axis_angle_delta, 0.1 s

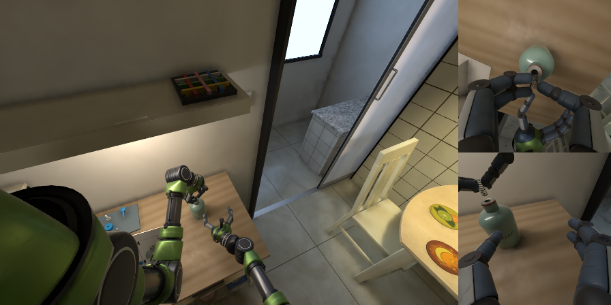R 497 243 107, 79 54 -31, 56 -83 0, 105, tips 0 -62 146, 12 61 147, -12 61 147. L 510 358 157, -6 5 -100, 86 -51 -8, 5, tips 0 11 129, 12 -11 130, -12 -10 130. Base. Camera 109 31 970, 66 25 -71, 36 -93 0

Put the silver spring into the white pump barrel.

right position: 0.0 0.0 0.0; gripper: 10.6; thumb: 0.0 0.0 0.0; index: 0.0 0.1 0.0; middle: 0.0 0.1 0.0
left position: 0.0 0.1 -0.1; rotation: 0.03 -1.00 0.02 0.1; gripper: 0.4; thumb: 0.0 -0.1 0.0; index: 0.0 0.2 -0.1; middle: 0.0 -0.1 0.1
base: 0.0 0.0 0.0
